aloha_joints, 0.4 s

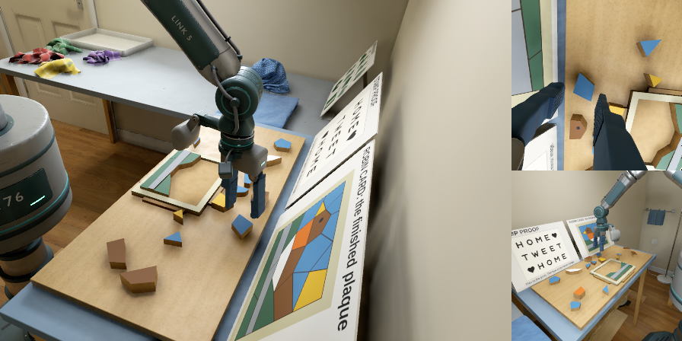R joints -24 46 91 0 42 -69, 583 248 84, 0 0 -100, -100 -6 0, 52. Torso joints 255. Camera 887 -199 554, -41 71 -58, 83 55 9
[-0.423, 0.804, 1.595, -0.006, 0.738, -1.205, 0.57, 0.255]

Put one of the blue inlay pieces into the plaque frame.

[-0.420, 0.839, 1.580, -0.004, 0.718, -1.272, 0.57, 0.255]
